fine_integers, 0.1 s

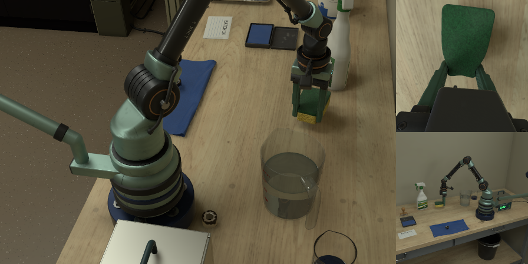R 293 -291 48, 0 0 -100, -21 -98 0, 44. Camera -598 -287 825, 70 21 -69, 22 -97 -7
29306,-29077,4761,31212,-3299,59,4380

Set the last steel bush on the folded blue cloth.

29590,-28195,4544,31026,-4738,54,4174
